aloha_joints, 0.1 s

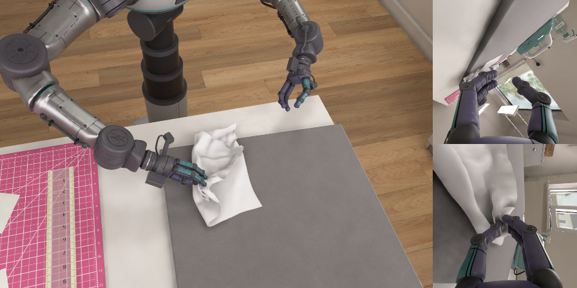R joints 128 91 33 91 -17 -20 -82, 395 -388 903, 85 35 -40, 37 14 92, 0, tips 0 -4 97, 8 2 98, -8 3 98. L joints 73 1 103 46 132 34 -24, 466 -133 921, 23 -93 -29, 74 -3 67, 18, tips 0 15 96, 8 -14 97, -8 -14 97. Torso joints 275. Camera 583 -679 1510, -28 51 -82, 85 52 3
[1.269, 0.014, 1.806, 0.810, 2.299, 0.601, -0.414, 0.22, 0.000, 0.015, 0.096, 0.008, -0.014, 0.097, -0.008, -0.014, 0.097, 2.228, 1.594, 0.577, 1.596, -0.289, -0.355, -1.436, 0.00, 0.000, -0.004, 0.097, 0.008, 0.002, 0.098, -0.008, 0.003, 0.098, 0.275]

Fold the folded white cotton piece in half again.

[1.269, 0.014, 1.806, 0.811, 2.299, 0.600, -0.413, 0.21, 0.000, 0.015, 0.097, 0.008, -0.014, 0.097, -0.008, -0.014, 0.097, 2.237, 1.595, 0.555, 1.590, -0.193, -0.359, -1.542, 0.00, 0.000, 0.010, 0.090, 0.008, -0.008, 0.092, -0.008, -0.011, 0.092, 0.275]
